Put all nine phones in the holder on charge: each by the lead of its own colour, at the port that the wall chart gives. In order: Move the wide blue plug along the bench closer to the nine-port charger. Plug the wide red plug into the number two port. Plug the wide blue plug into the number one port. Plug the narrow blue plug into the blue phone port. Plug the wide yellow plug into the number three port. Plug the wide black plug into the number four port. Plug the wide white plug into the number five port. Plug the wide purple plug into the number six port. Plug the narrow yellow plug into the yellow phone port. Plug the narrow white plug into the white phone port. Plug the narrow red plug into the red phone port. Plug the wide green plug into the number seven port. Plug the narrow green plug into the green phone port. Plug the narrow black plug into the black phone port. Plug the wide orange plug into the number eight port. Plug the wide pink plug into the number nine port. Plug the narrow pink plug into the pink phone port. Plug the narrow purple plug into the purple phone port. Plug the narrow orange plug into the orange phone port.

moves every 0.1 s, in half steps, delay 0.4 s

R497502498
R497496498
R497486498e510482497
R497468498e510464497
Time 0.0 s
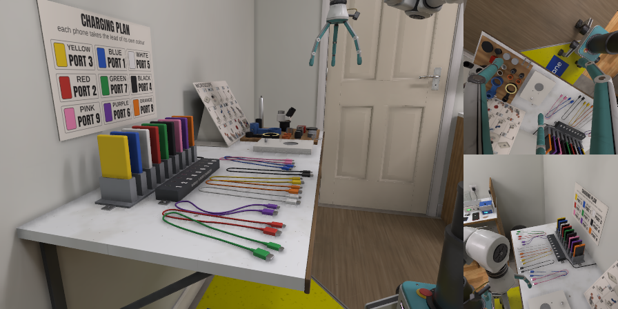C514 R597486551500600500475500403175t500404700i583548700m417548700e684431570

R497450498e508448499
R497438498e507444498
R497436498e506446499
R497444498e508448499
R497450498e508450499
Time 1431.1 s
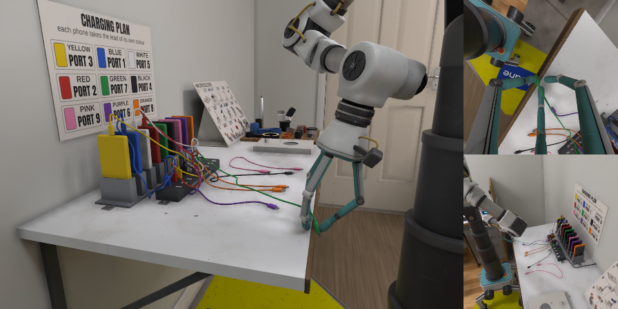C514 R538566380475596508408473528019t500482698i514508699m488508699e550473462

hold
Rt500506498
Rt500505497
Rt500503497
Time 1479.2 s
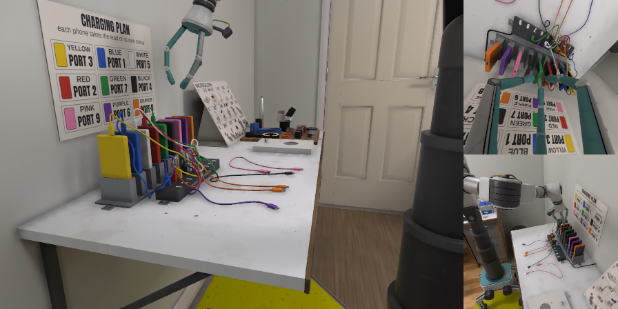C514 R469501459468594490460477411026t500478700i516509699m485509699e571402506

R589558504504542475500e491510498
R588558506504542475500
R586562505505540474500
R586566505505540474500e494540498
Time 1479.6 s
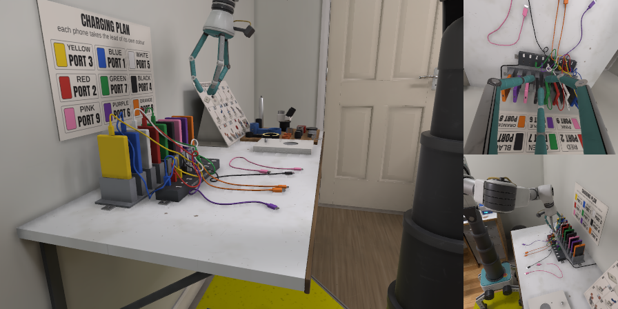C514 R489509461483599499434488426026t500478700i516509699m485509699e574404508

R584568505506542475500e494546498
R585574506505542476500
R584578505505542476500
R583584502505542476500
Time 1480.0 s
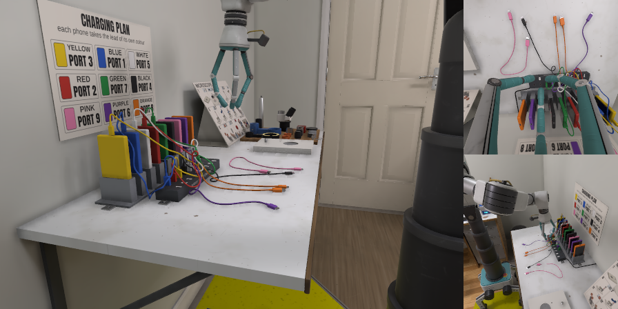C514 R504520462499600504417501444026t500478700i516509699m485509699e574407507

R582588501506542475500
R580594503505542474500
R579598504504540475500
R565596503503534480500e492562487
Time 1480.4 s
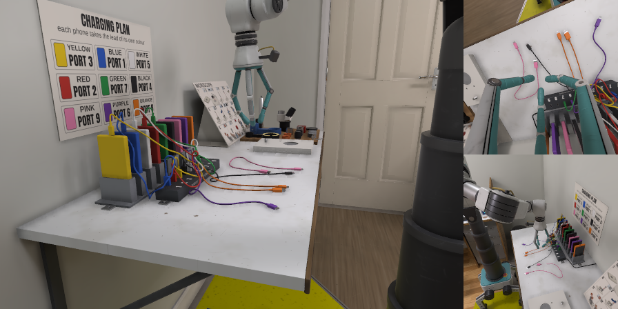C514 R518532463512599506408514464026t500478700i516509699m485509699e574414507

R552588501504528485500e489558484
R536584502503520490500
R524580501503514492500
R514558501501508496500
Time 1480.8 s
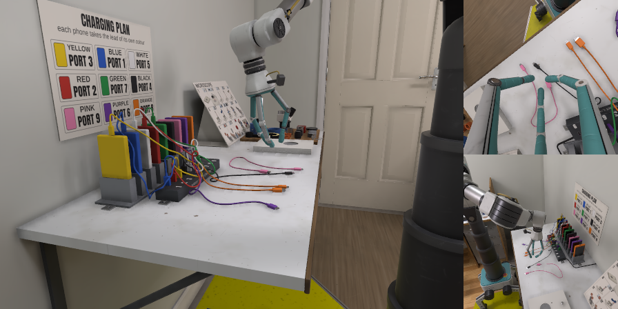C514 R533549463530595503405530489026t500478700i516509699m485509699e571423505

hold
R503510500500502500500
R503502500
hold
